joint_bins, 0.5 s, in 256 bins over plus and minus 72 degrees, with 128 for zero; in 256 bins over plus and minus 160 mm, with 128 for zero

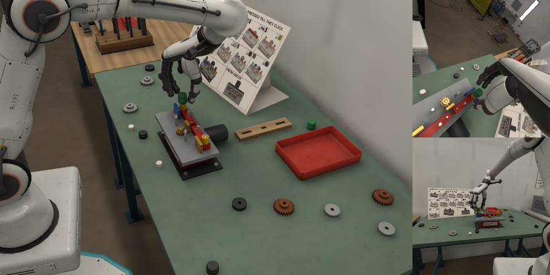R joints -17 21 88 1 106 -151, 500 259 143, 0 0 -100, -62 79 0, 44, tips 21 34 176, 34 99 178, 9 99 178, -14 57 94, -30 55 85. Torso joints 392. Base. Camera 358 -676 755, 17 75 -64, 98 -22 0

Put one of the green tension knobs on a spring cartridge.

128 128 129 128 128 128 67 128 131 128 128 124 128 128 125 128 128 128 128 128 128 128 128 128 128 128
